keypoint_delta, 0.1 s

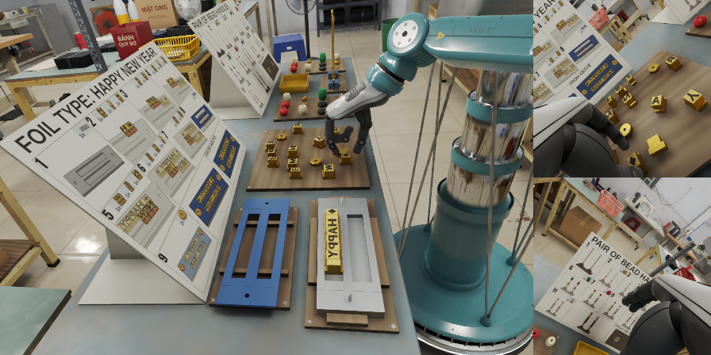R 78 60 954, 0 100 0, -92 0 38, 96, tips 15 -12 123, 21 106 124, 4 106 125. L 115 343 576, 0 100 0, 100 0 -8, 14, tips 15 -26 125, 16 -67 126, 6 -44 74. Base. Camera 379, -7 56 82, 99 13 0

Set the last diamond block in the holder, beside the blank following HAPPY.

L499501499505500500496500501t500500500i500500500m500501499 B500500500
